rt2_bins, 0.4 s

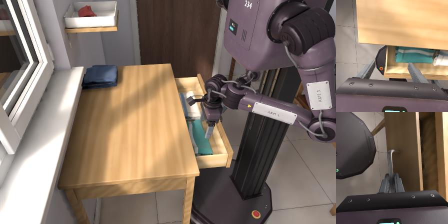R 20 -232 677, 71 20 -68, 70 -10 70, 12. L 235 52 877, 8 -6 -100, -15 -99 5, 88. Base. Camera 588 738 1577, -21 -74 -64, -96 27 0

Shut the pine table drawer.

0 165 123 127 128 128 128 254 128 128 128 128 128 128 51 128 128 128
